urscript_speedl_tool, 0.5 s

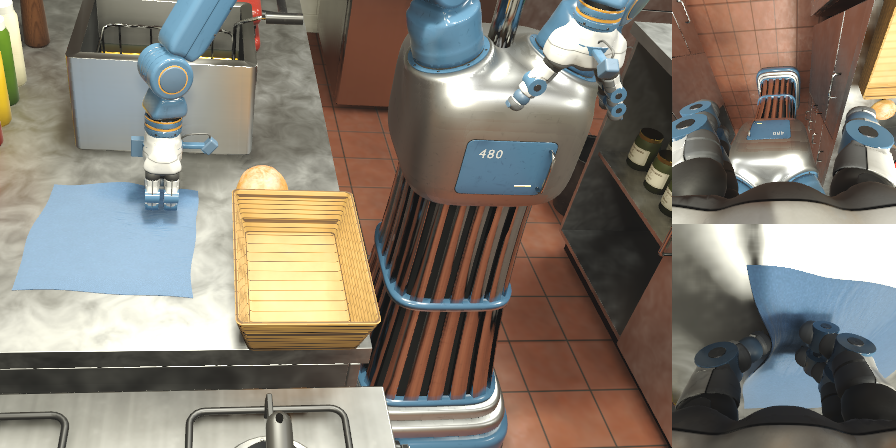R -200 795 1019, -3 99 -12, 19 -11 -97, 25, tips 0 -24 116, 15 23 117, -15 23 118. L 388 488 927, 0 100 0, -99 0 -12, 115, tips 0 72 116, 15 -71 117, -15 -71 117. Camera 825, 8 63 77, 99 -12 0

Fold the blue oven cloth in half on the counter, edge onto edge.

speedl(in_tool([0.024, 0.013, 0.009, 0.03, -0.02, 0.12]), a=5) # right
rq_move(199) # right
set_thumb([0.000, 0.000, 0.000]) # right
set_index([0.000, 0.000, 0.000]) # right
set_middle([0.000, 0.000, 0.000]) # right
speedl(in_tool([0.000, 0.000, 0.000, 0.00, 0.00, 0.00]), a=5) # left
rq_move(0) # left
set_thumb([0.000, 0.000, 0.000]) # left
set_index([0.000, 0.000, 0.000]) # left
set_middle([0.000, 0.000, 0.000]) # left
